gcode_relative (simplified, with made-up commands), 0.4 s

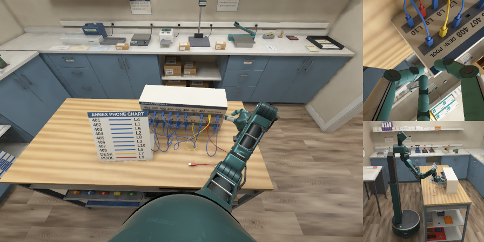R 598 -264 216, 78 24 -57, 47 38 80, 19, tips 0 -8 152, 26 15 153, -14 8 152. Base. Head 0 50. Camera 107 0 771, 64 0 -77, 0 -100 0

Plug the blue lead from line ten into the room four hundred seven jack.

G91 G1 X5.4 Y18.3 Z-16.7 A-13.4 B2.8 C-3.0 S19.4
